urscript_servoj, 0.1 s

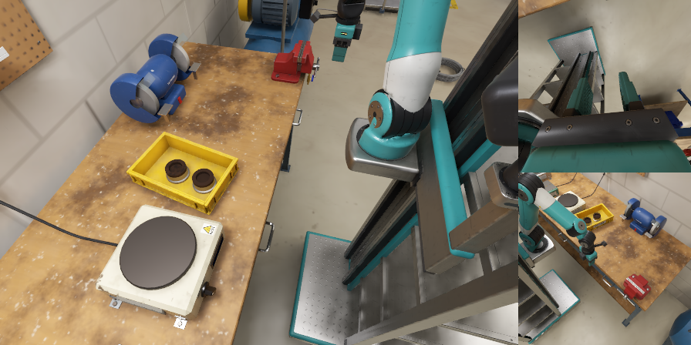R joints 65 14 122 0 44 -63, 379 -428 1155, -1 0 -100, -5 -100 0, 44. Torso joints 813. Camera 416 463 1644, 16 -58 -80, -97 -25 -1
servoj([1.1410, 0.2471, 2.1353, 0.0071, 0.7617, -1.0960])
rq_move(136)
set_torso([0.813])

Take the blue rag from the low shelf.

servoj([1.1386, 0.2444, 2.1363, 0.0070, 0.7625, -1.0936])
set_torso([0.787])
